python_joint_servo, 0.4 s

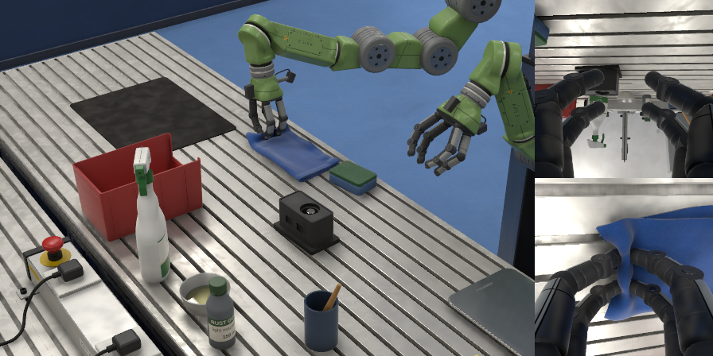R joints 17 36 52 24 124 154 11, 621 -327 18, 0 15 -99, -1 99 15, 3, tips 18 -7 147, 18 12 147, -18 11 146, -18 -9 147. L joints -4 -9 64 100 124 143 34, 551 162 141, 70 -5 -71, 8 100 0, 39, tips 18 28 147, 18 -28 147, -18 -28 147, -18 28 147. Torso joints 602. Camera 1650 1285 1055, -45 -72 -52, -83 55 -3
right.servo_j([0.298, 0.635, 0.906, 0.425, 2.162, 2.682, 0.189])
right.gripper.move(0.003)
right.move_thumb(0.018, -0.007, 0.147)
right.move_index(0.018, 0.012, 0.147)
right.move_middle(-0.018, 0.011, 0.146)
right.move_ring(-0.018, -0.009, 0.147)
left.servo_j([-0.076, -0.150, 1.122, 1.743, 2.158, 2.501, 0.587])
left.gripper.move(0.039)
left.move_thumb(0.018, 0.028, 0.147)
left.move_index(0.018, -0.028, 0.147)
left.move_middle(-0.018, -0.028, 0.147)
left.move_ring(-0.018, 0.028, 0.147)
torso.move(0.602)

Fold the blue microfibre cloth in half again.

right.servo_j([0.242, 0.601, 1.032, 0.381, 2.063, 2.735, 0.188])
right.gripper.move(0.000)
right.move_thumb(0.018, 0.018, 0.131)
right.move_index(0.018, -0.026, 0.124)
right.move_middle(-0.018, -0.024, 0.125)
right.move_ring(-0.018, 0.027, 0.123)
left.servo_j([-0.073, -0.152, 1.123, 1.745, 2.159, 2.502, 0.586])
